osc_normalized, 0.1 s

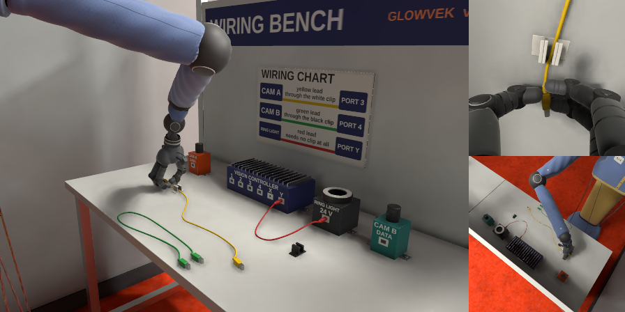R 728 47 9, -1 25 -97, -100 -10 -2, 5, tips 0 -17 159, 15 6 159, -15 15 160. Base. Camera 37 -1150 518, 63 73 -28, 76 -65 1

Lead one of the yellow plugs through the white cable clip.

[0.001, 0.000, -0.003, -0.037, 0.002, 0.002, 1.00, 0.000, 0.000, 0.000, 0.000, 0.000, 0.000, 0.000, 0.000, 0.000, 0.000, 0.000, 0.000]
